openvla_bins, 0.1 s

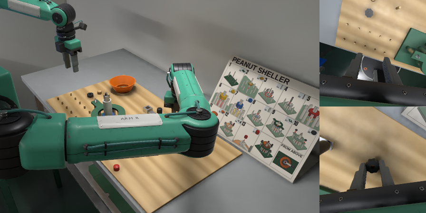R 73 59 1145, -1 84 55, 97 14 -19, 27. L -354 -159 1201, -1 84 54, 75 37 -56, 44. Camera 723, 1 -84 -54

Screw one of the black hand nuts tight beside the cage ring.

122 121 120 128 128 128 52 128 128 128 128 128 128 102
